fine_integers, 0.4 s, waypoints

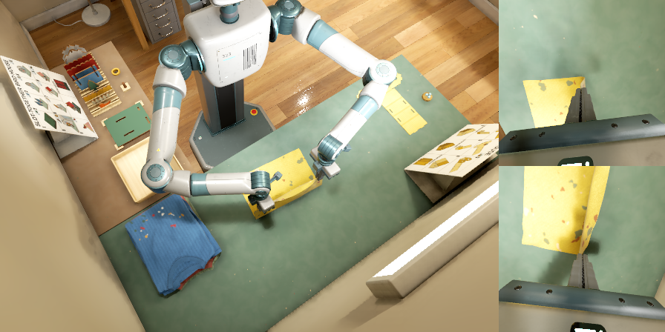R 638 -181 115, 10 1 -100, 99 4 10, 2. L 639 103 109, 10 0 -100, 99 4 10, 2. Base. Camera 897 -388 1452, -31 18 -94, 48 88 1
63754,-18096,11525,21286,22180,1094,161,63918,10275,10889,21259,22207,1065,206,0,0,0

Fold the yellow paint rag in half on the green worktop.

59477,-18288,12312,21340,22170,1164,0,59801,10488,11678,21286,22167,1138,0,-8,-7,-6
